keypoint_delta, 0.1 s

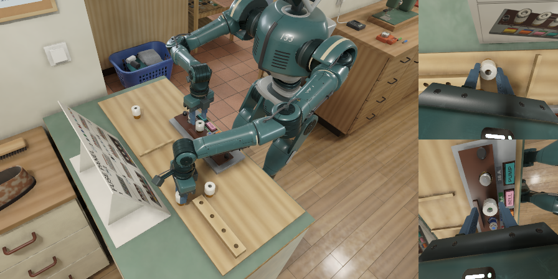R -3 771 844, 0 100 0, 76 0 65, 46. L -51 816 520, -6 100 -2, -37 0 93, 35. Base. Camera 873, 4 73 69, 100 -5 0

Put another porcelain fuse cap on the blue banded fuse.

R474493509512500488486500511 L502489508506500484494500514 B500500500
